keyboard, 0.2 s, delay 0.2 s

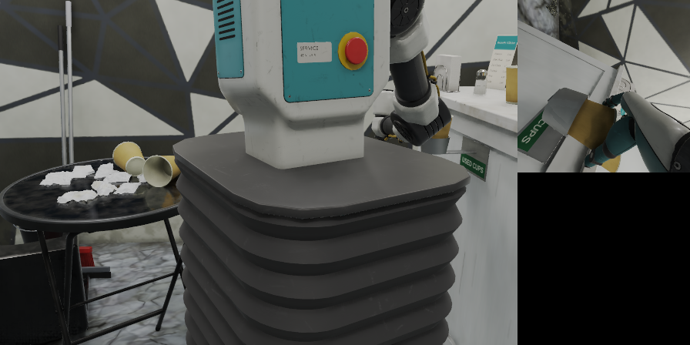R 537 255 1395, 96 26 3, -3 0 100, 96, tips 15 -10 124, 24 102 125, 6 104 126, -10 41 61, -22 40 55. Base. Camera 1119, 0 29 96, 100 1 0

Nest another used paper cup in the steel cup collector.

> r9 ring 0 0 1 little 1 0 2
